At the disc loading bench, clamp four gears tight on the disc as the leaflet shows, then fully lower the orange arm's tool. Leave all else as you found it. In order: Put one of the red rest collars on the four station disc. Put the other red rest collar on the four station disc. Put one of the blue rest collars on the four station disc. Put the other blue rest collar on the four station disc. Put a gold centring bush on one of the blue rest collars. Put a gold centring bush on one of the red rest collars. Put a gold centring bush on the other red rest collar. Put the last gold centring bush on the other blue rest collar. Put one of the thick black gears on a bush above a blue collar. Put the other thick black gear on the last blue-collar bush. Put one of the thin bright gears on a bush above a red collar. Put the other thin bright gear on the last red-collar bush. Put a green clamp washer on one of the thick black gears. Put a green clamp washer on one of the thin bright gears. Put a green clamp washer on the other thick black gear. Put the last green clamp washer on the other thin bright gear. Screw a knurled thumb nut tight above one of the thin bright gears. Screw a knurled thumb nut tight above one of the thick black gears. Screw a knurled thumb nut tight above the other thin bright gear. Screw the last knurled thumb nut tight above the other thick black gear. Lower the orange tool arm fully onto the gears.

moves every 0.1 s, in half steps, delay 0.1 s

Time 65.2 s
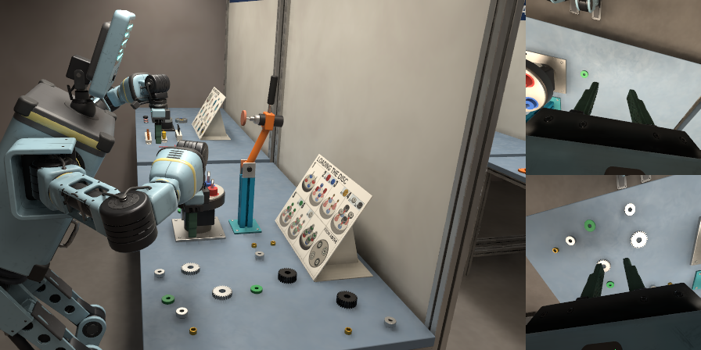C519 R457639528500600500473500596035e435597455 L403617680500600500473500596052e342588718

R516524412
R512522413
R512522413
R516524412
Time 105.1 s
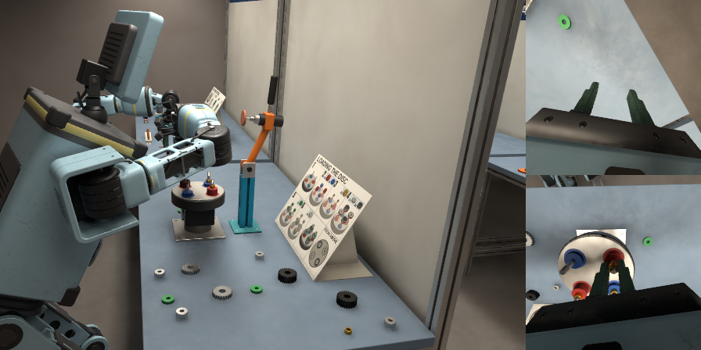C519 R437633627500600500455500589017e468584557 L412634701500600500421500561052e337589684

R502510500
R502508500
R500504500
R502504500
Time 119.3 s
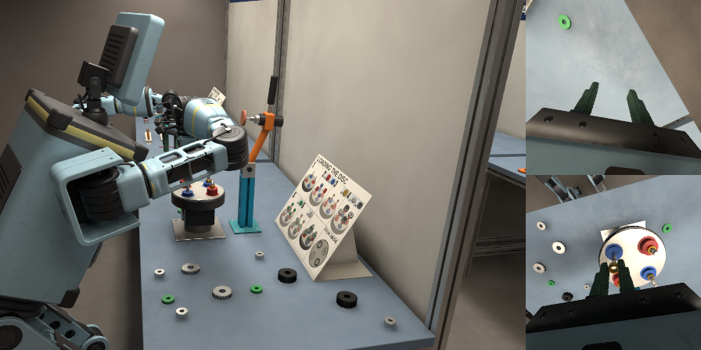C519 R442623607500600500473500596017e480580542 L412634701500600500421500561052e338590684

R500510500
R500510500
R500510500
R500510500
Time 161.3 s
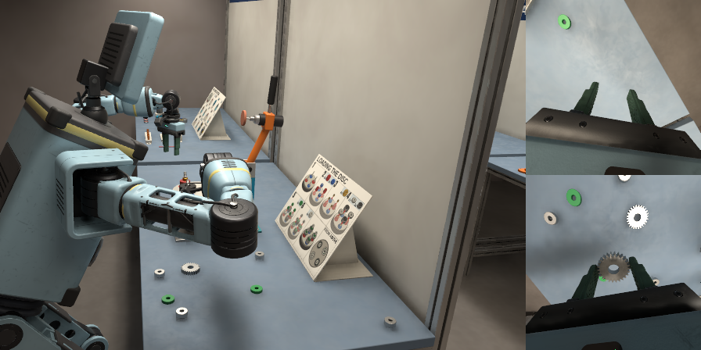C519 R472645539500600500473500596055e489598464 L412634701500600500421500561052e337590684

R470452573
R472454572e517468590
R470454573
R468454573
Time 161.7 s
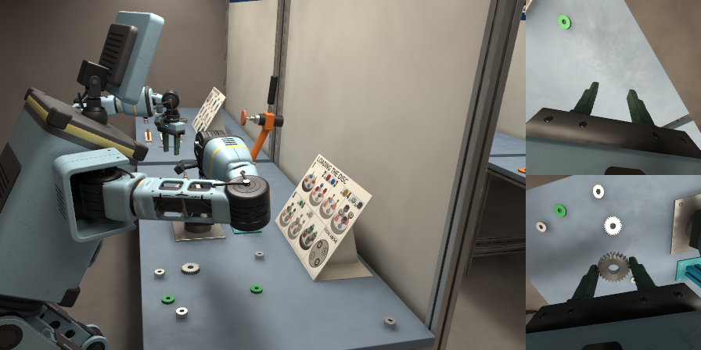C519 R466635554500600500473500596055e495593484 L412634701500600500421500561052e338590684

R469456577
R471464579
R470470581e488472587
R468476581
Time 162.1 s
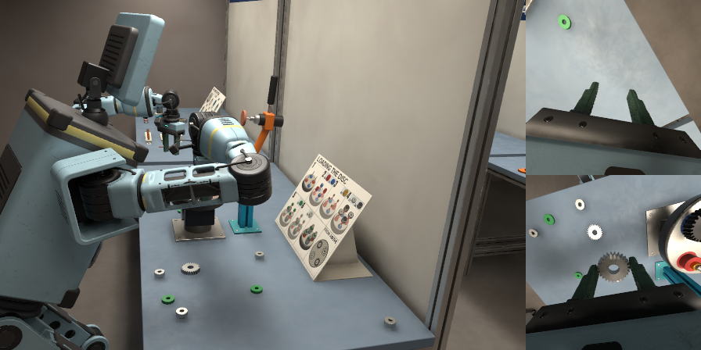C519 R459626571500600500473500596055e495587504 L412634701500600500421500561052e338591684

R466482582
R464490582
R464492582
R466496582
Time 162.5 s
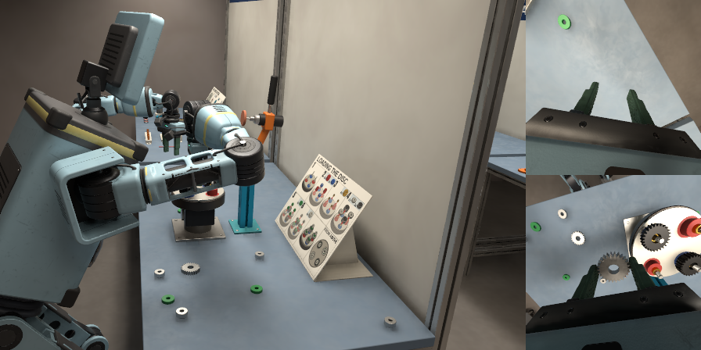C519 R452622589500600500474500596055e490582523 L412634701500600500421500561052e338590684

R466500582e460490575
R464502584
R467502588
R471502585
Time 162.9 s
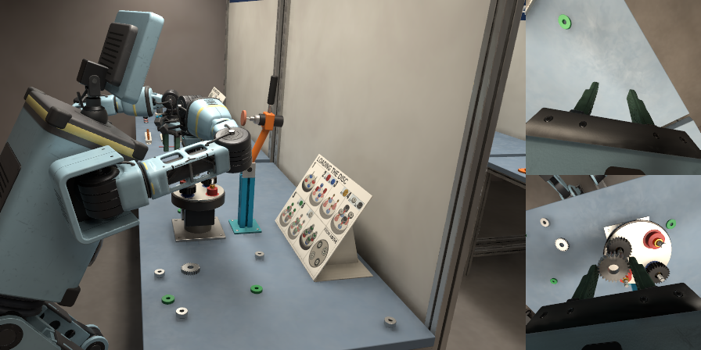C519 R444621607500600500473500596055e481580541 L412634701500600500421500561052e337589684

R474502574
R475502559
R481502543
R487500532
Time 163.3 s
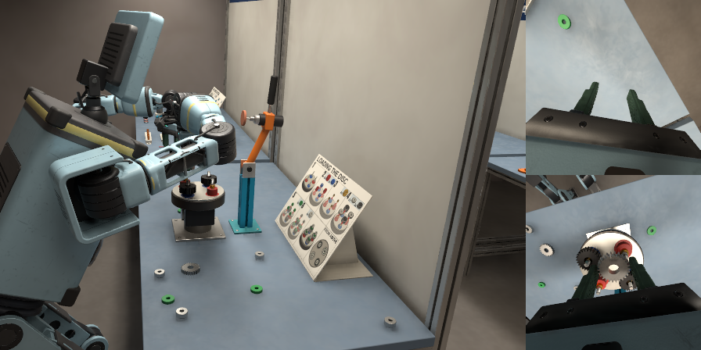C519 R438622623500600500474500596055e470581554 L412634701500600500421500561052e337590684

R494500518
hold
hold
hold
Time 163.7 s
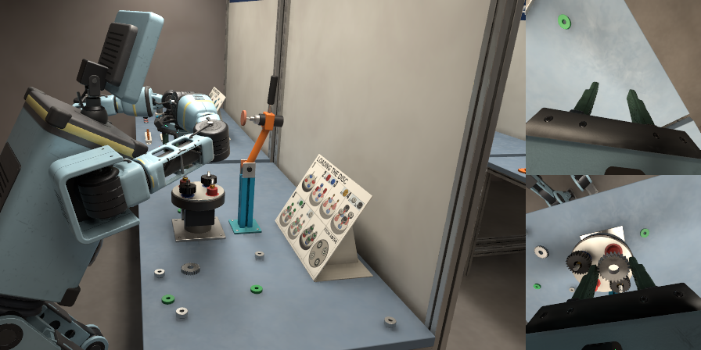C519 R437622627500600500473500596055e467581557 L412634701500600500421500561052e337590684

R500502498
R500508498
R502514500
R502518501
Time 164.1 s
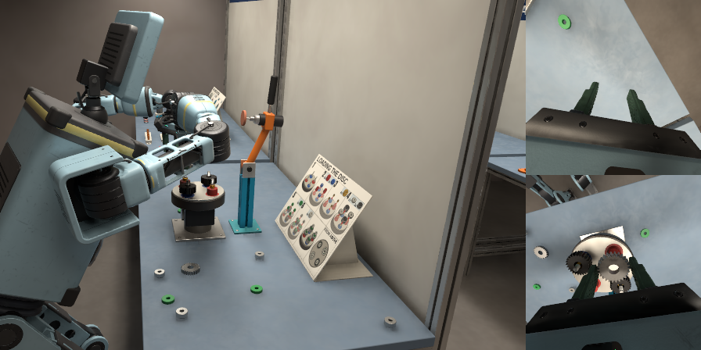C519 R437623627500600500473500596055e467581557 L412634701500600500421500561052e337590684

R502522501
R500524500
R500522498
R498518499
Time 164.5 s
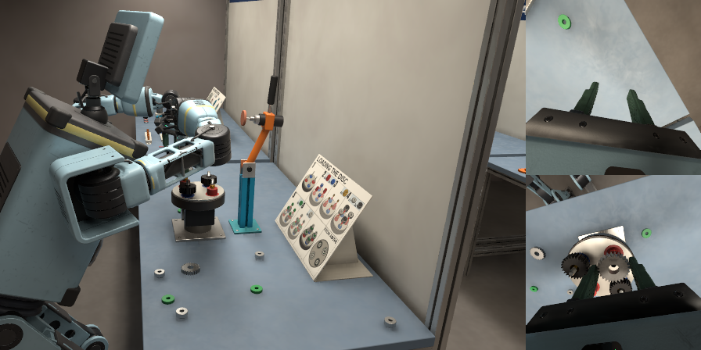C519 R437628627500600500473500596055e468584557 L412634701500600500421500561052e337590684

R500514500
R500508500
R500504500
hold
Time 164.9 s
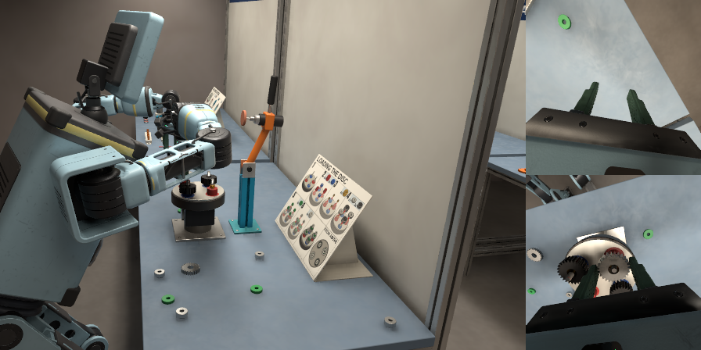C519 R437631627500600500473500596055e468585557 L412634701500600500421500561052e337590684

hold
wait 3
R500502502
hold
R500504500
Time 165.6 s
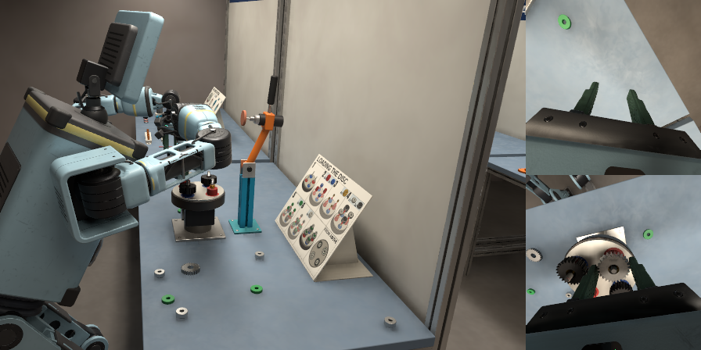C519 R437632627500600500473500596055e468586557 L412634701500600500421500561052e337590684

R500504500
R500504500
R500504498
R500504498
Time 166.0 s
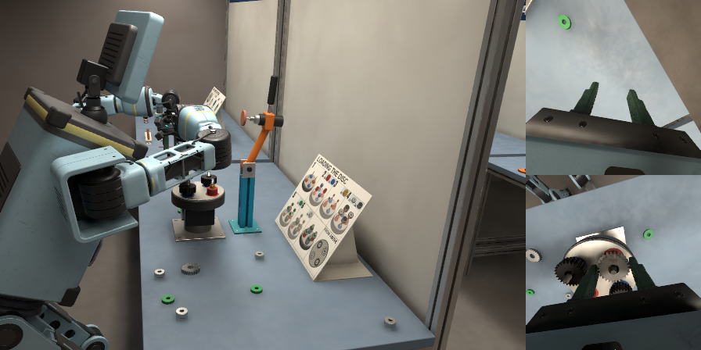C519 R437633627500600500473500596055e468586557 L412634701500600500421500561052e337590684

R502506500
R500506500
R500506500
R500504500
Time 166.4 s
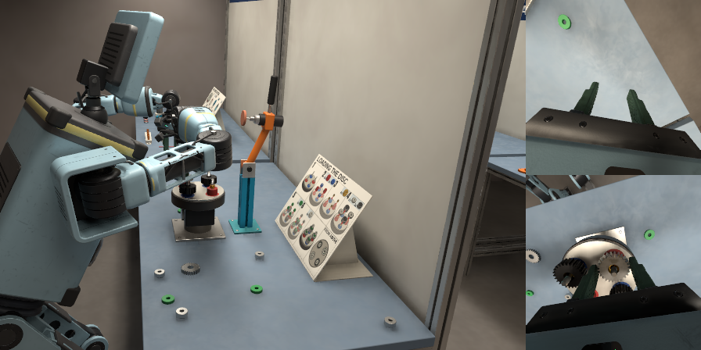C519 R437634627500600500473500596055e469587557 L412634701500600500421500561052e337590684

R500504500
hold
R500502500
hold
R500504500
hold
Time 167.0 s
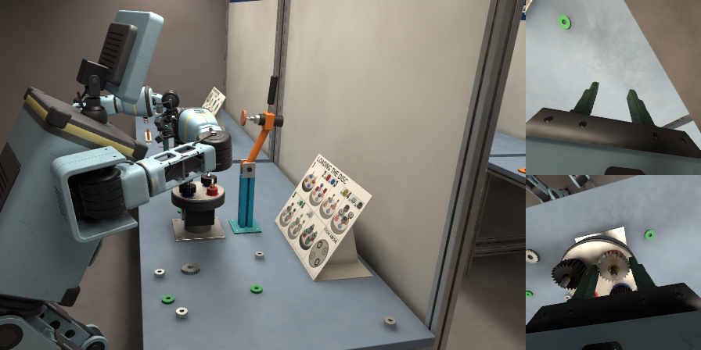C519 R437635627500600500473500596055e469587557 L412634701500600500421500561052e337590684

hold
R500500500
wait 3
R500500500500500500515
R500500500500500500513
hold
hold
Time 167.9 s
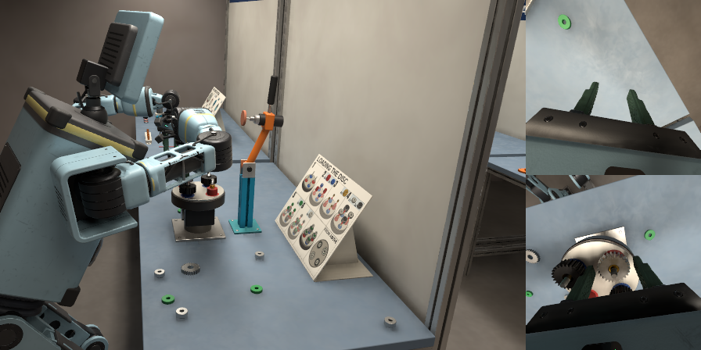C519 R437635627500600500473500596068e469587557 L412634701500600500421500561052e337590684

R500496500
R500484500
R501466496
R501448485
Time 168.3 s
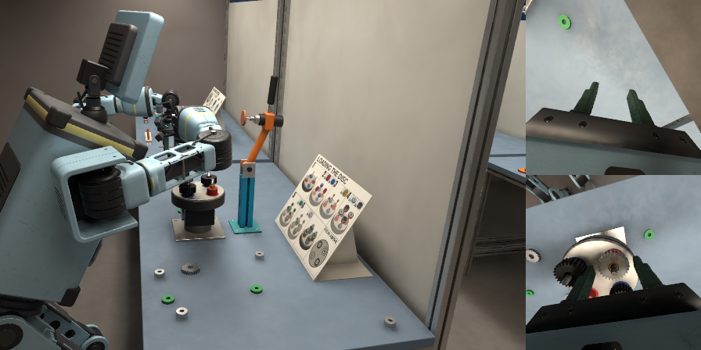C519 R437633627500600500473500596068e469587557 L412634701500600500421500561052e337590684

R505444468
R512456444
R517476424500500500500
R521490413
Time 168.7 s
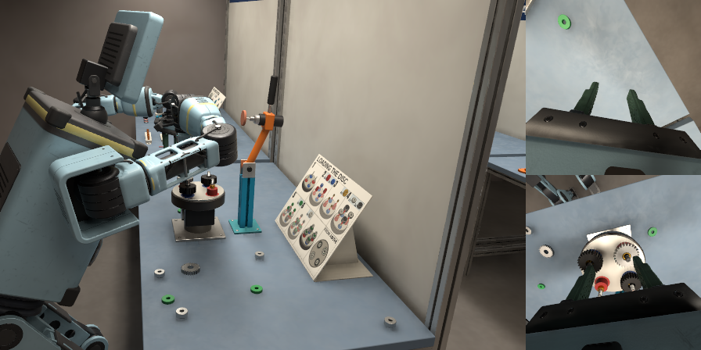C519 R438623618500600501473499596068e472581552 L412634701500600500421500561052e337590684

R520500409500500500505
R520504409
R522506409498500500500
R522510411
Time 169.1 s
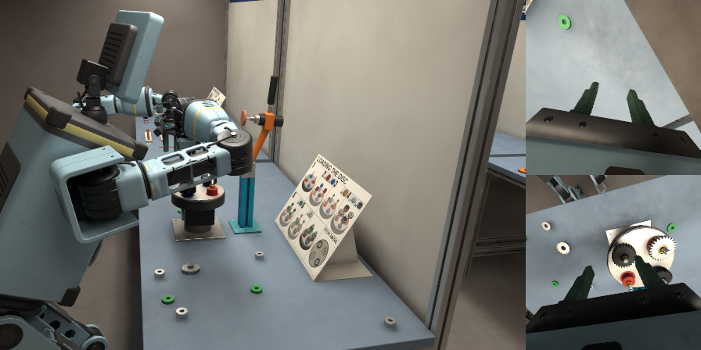C519 R443622599500600502473499596073e483582537 L412634701500600500421500561052e337590684

R519518413
R517528416e530514425
R518542420498500500504
R518556426
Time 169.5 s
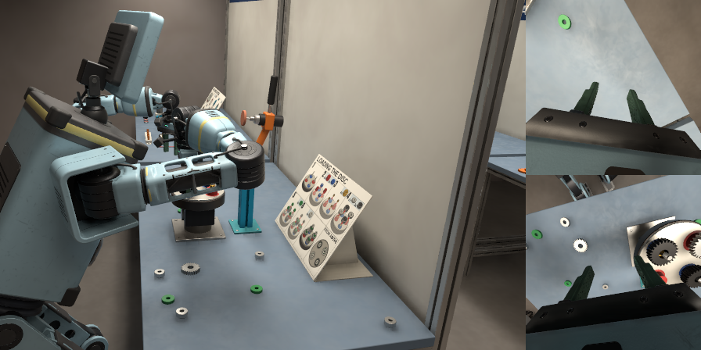C519 R447627580500600501473499596073e491585521 L412634701500600500421500561052e337590684

R515568433
R515570439
R515568441
R515566441
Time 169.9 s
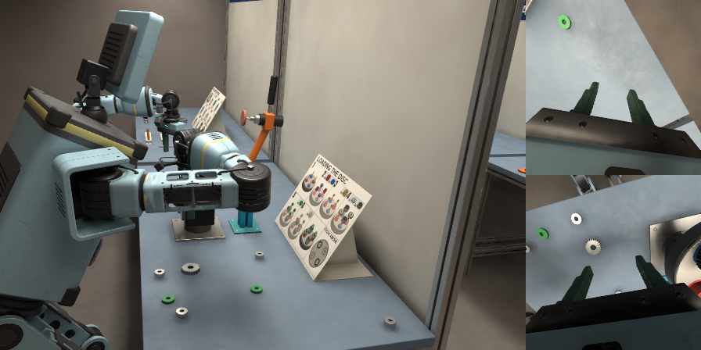C519 R450641566500600501473500596077e495593506 L412634701500600500421500561052e337590684

R513568441500500500503e502534432
R512570448
R512568456500500500495
R508564473
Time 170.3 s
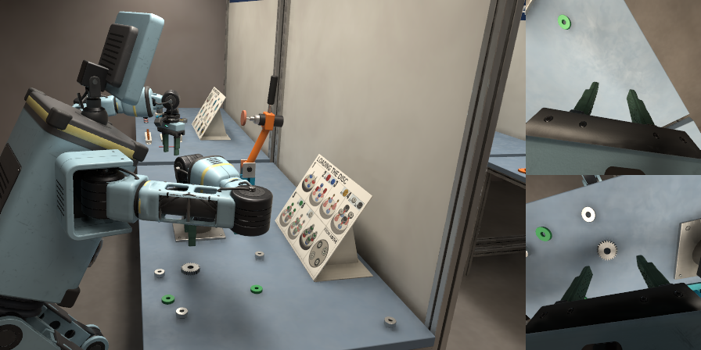C519 R453656554500600501473499596079e496602491 L412634701500600500421500561052e337590684

R505560485
R501546496
R500530498
R498514500
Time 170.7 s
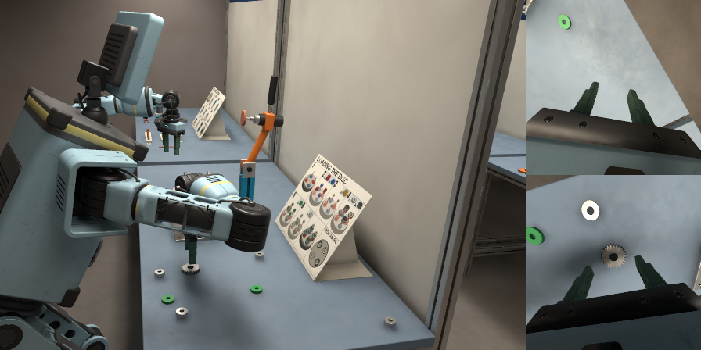C519 R454668551500600501473499596075e494609485 L412634701500600500421500561052e337590684

hold
hold
R500506500500500500503
R500514500500500500496
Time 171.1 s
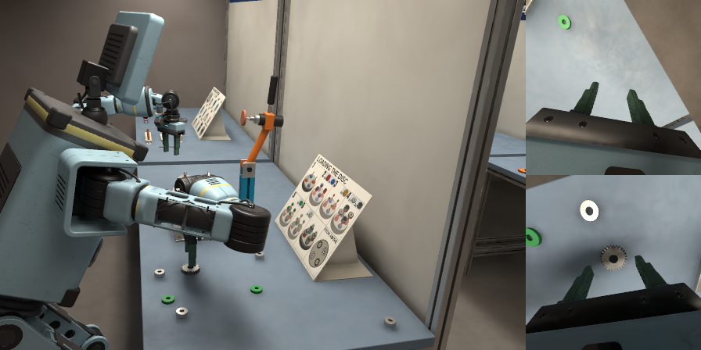C519 R453669551500600501473499596076e494610486 L412634701500600500421500561052e337590684

R500524500
R498530500500500500491
R498530499
R498526499
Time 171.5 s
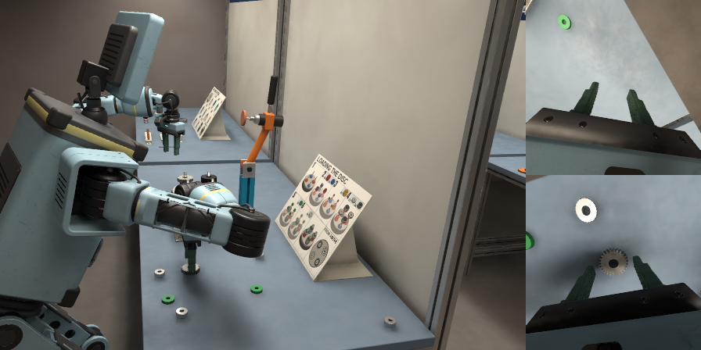C519 R453674551500600500473500596068e494613486 L412634701500600500421500561052e337590684

R500522500e499504502
R500516500
hold
R500502500
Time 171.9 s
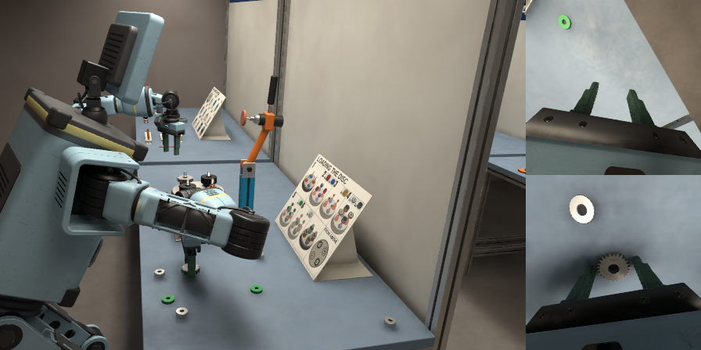C519 R453678551500600501473500596068e494615486 L412634701500600500421500561052e337590684

R500500500500500500493
hold
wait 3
R500500500500500500504
R500500500500500500460
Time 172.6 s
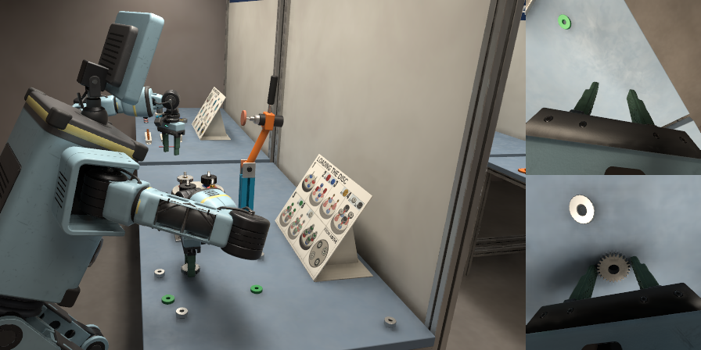C519 R453678551500600501473500596061e493615486 L412634701500600500421500561052e337590684

R500500500500500500460
R500500500500500500460
R500500500500500500490
R500500500500500500490
R500500500500500500490
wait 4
R500486500
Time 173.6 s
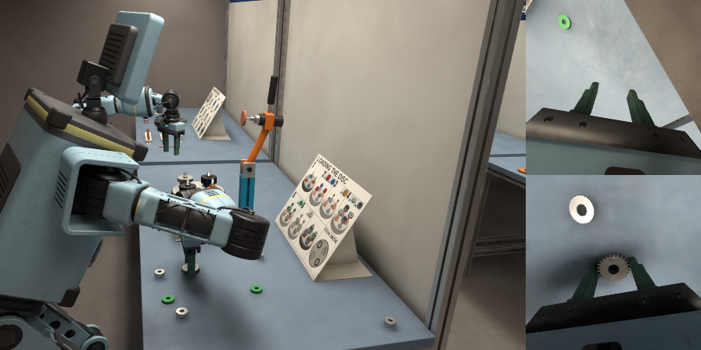C519 R453678551500600501473500596055e494615486 L412634701500600500421500561052e337590684

R500468500
R500446502
R500428502
R501416506
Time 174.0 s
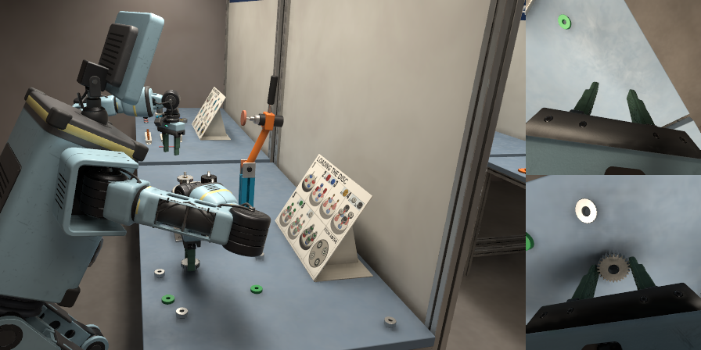C519 R453672551500600501473499596055e494612486 L412634701500600500421500561052e337590684

R502412510
R503412520
R502416528e503446532
R504420534
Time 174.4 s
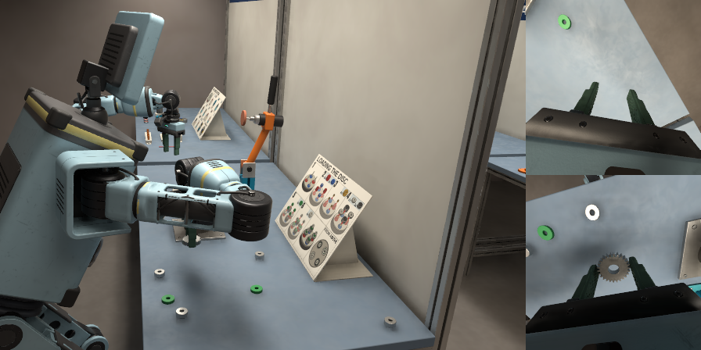C519 R454654554500600501473499596055e495602488 L412634701500600500421500561052e337590684

R505422540
R506426550
R508430560
R510440568
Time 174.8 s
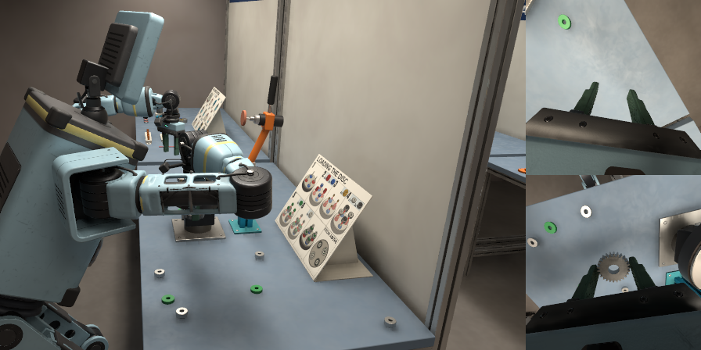C519 R455637562500600500473500596055e495592498 L412634701500600500421500561052e337590684

R509448574
R510458578e485470567
R511466582
R513476583
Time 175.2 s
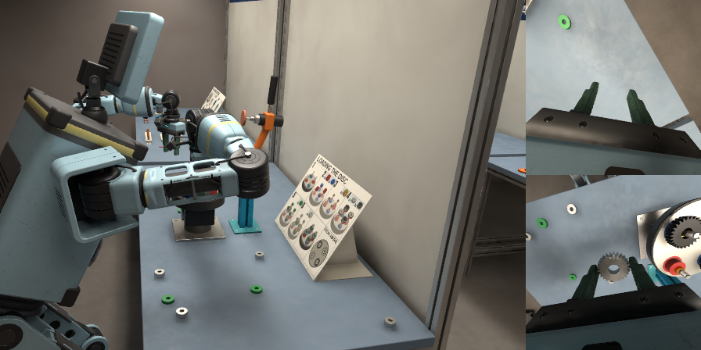C519 R457625578500600500473500596055e493585512 L412634701500600500421500561052e337590684

R514486587
R513494589500500498500
R512500586
R512502577
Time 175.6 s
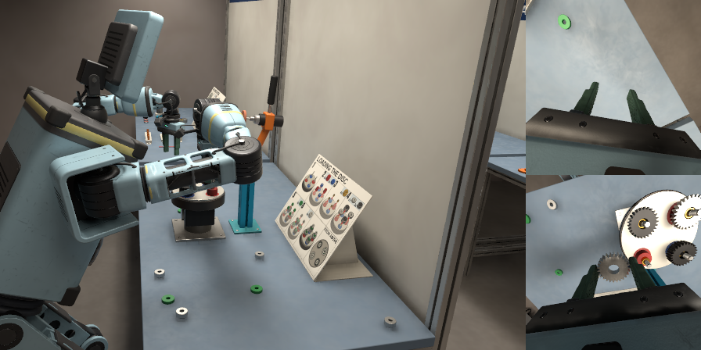C519 R460621597500600499473501596055e488583527 L412634701500600500421500561052e337589684

R511502565
R509502549
R506502536
R505502519
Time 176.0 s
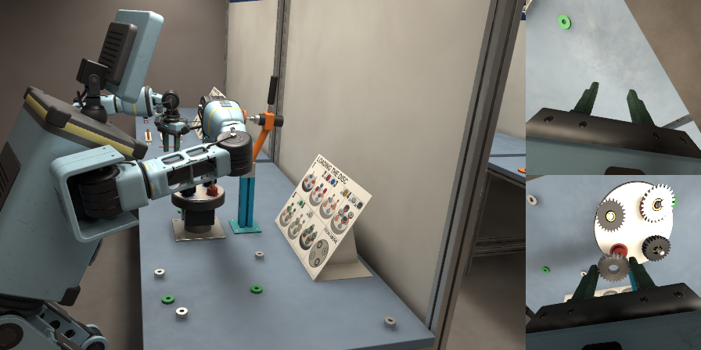C519 R462622611500600499473501596055e483583538 L412634701500600500421500561052e337589684

hold
hold
hold
R498504499
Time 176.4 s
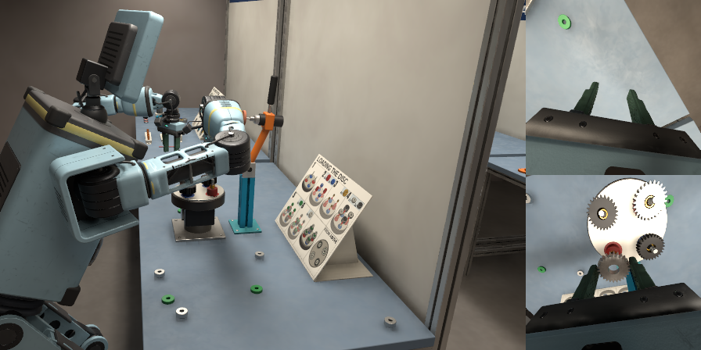C519 R463622613500600500473500596055e482583540 L412634701500600500421500561052e337589684

R498510499
R498516499
R497518497
R497522497
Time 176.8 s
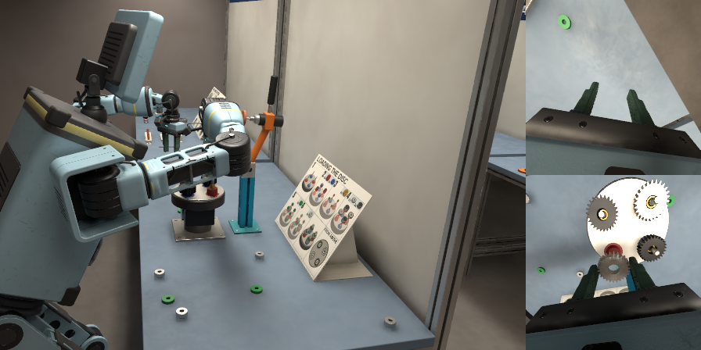C519 R462624613500600500473500596055e482584540 L412634701500600500421500561052e337589684

R500524498
R500524500
R498520500
R498514500
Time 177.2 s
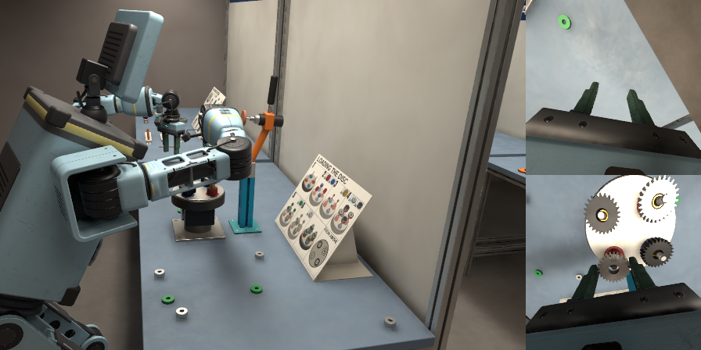C519 R462629613500600500473500596055e483587540 L412634701500600500421500561052e337589684

R498508500
hold
R500500500
hold
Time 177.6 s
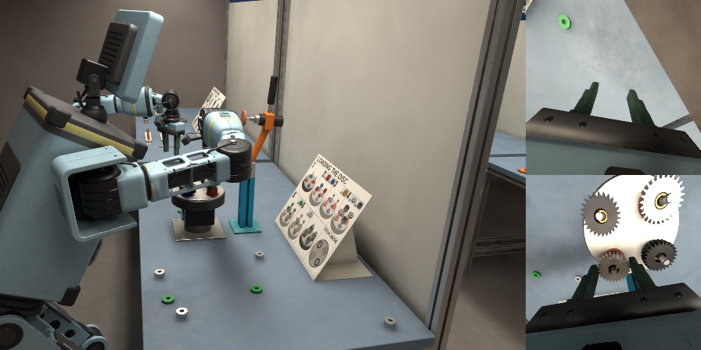C519 R462632613500600500473500596055e483588540 L412634701500600500421500561052e337589684

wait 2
R502500501
R502502501
hold
R500502500
R500504498
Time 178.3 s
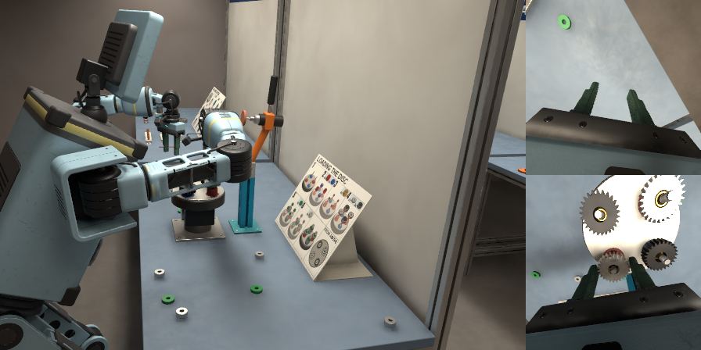C519 R462632613500600500473500596055e483588540 L412634701500600500421500561052e337589684

R500506498
R500504500
R500504502
R500506502
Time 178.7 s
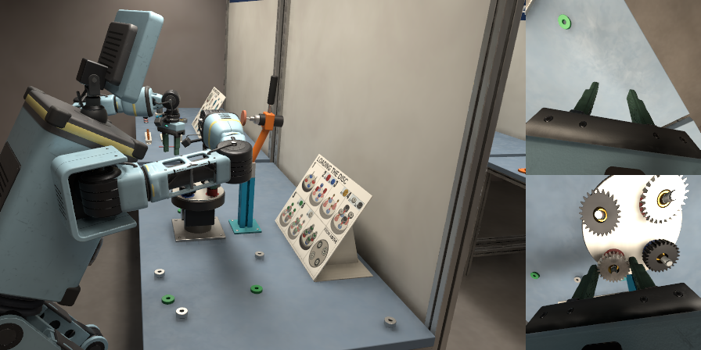C519 R462633613500600500473500596055e483589539 L412634701500600500421500561052e337589684

R502508500
hold
R500502500
R498502500
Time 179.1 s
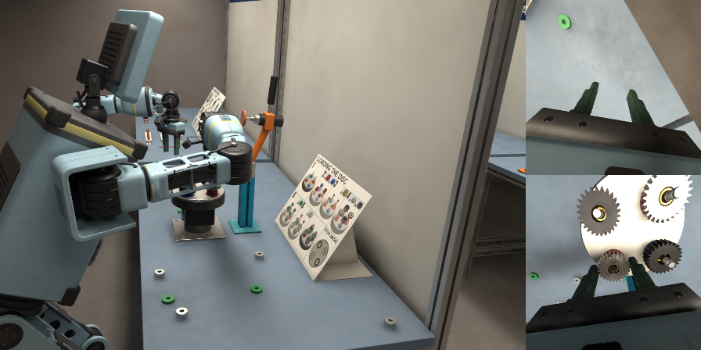C519 R462635613500600500473500596055e483590539 L412634701500600500421500561052e337589684

R500504500
hold
hold
hold
R500504500500500500514
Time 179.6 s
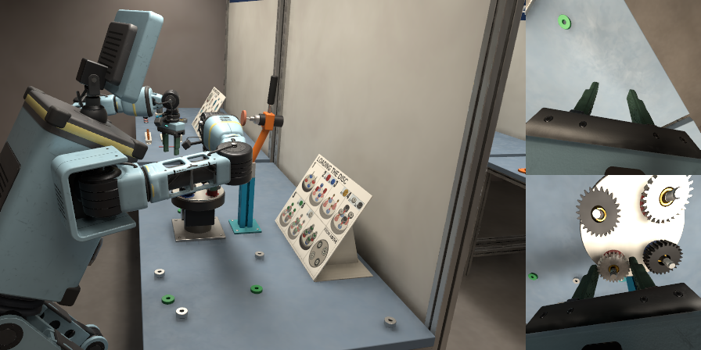C519 R462635613500600500473500596055e483590539 L412634701500600500421500561052e337589684

hold
hold
hold
R500492500 L501502496
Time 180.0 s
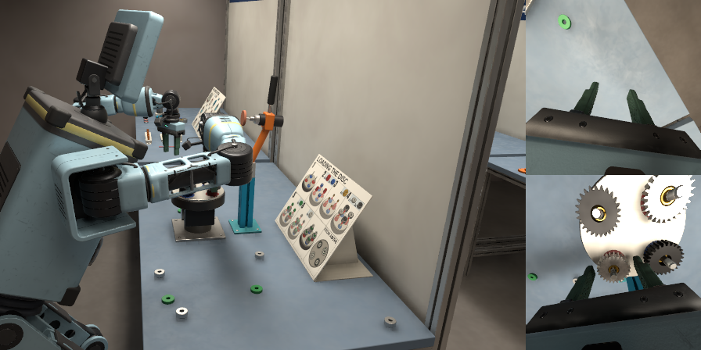C519 R462636613500600500473500596069e483590539 L412634701500600500421500561052e337589684

R500476498 L504504489
R503458493 L508508482500502500500
R508442484 L512510473500504500500
R516446463e513466468 L515514466500506500505
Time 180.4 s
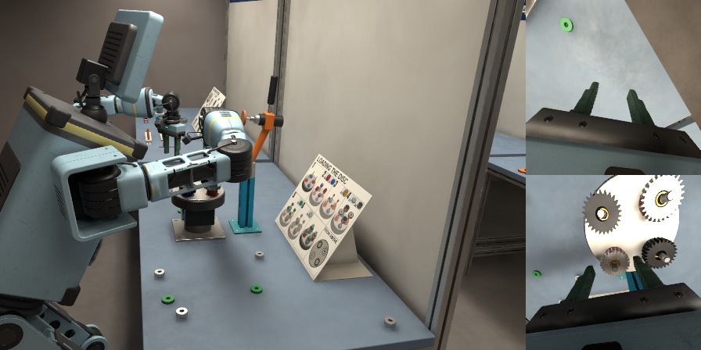C519 R462629612500600500473500596069e483588539 L413635698500600500422500562052e338590684

R527464440 L518516461500510500500
R538484423 L517516459500512500500
R542498416 L519512459500512500500
R542514416498500500503 L517514459500512500500
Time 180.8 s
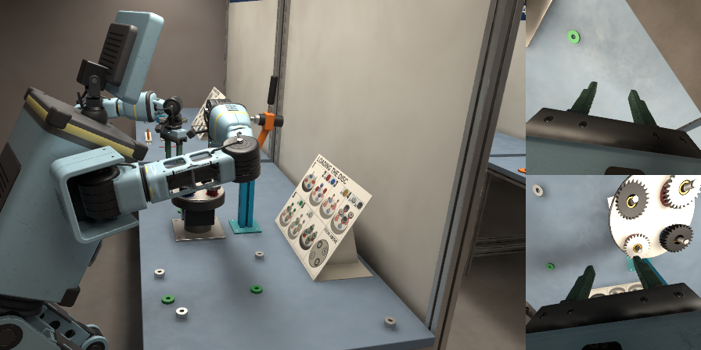C519 R469622598501600501473500596069e488583528 L416639689500600500426499568057e340591684

R541522421 L518516461500510500500
R539526423500500500491 L518518461500510500500
R539532423 L517516459498512500500
R539536423498500500497 L517514459498512500505e518496500
